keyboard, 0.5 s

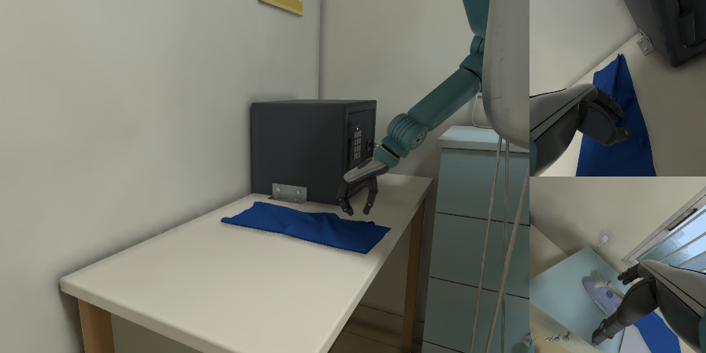R 677 -184 947, 0 100 0, 51 0 86, 96, tips 15 -12 123, 21 106 124, 4 106 125. L 233 296 908, 3 100 0, 98 -3 -21, 22, tips 15 -28 124, 21 -66 126, 4 -65 125. Camera 1091, 0 23 97, 100 1 0

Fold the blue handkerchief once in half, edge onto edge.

L> d8 f22 s3 q2 j1 x1
